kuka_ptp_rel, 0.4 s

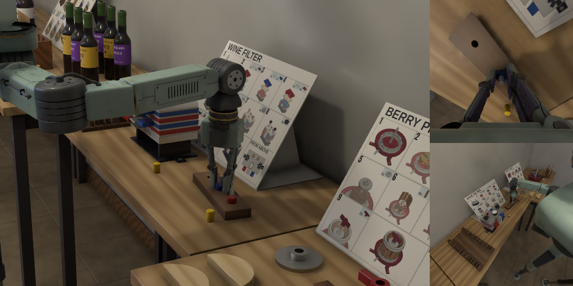R joints 65 93 -87 102 -86 92 -33, 717 -123 42, 0 1 -100, 94 -34 0, 20. Torso joints 591. Base. Camera 664 -1549 655, 2 94 -34, 100 -1 3

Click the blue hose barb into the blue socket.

PTP_REL {A1 -2.69, A2 4.86, A3 5.15, A4 1.58, A5 5.97, A6 3.84, A7 5.00}
GRIP(0.0)
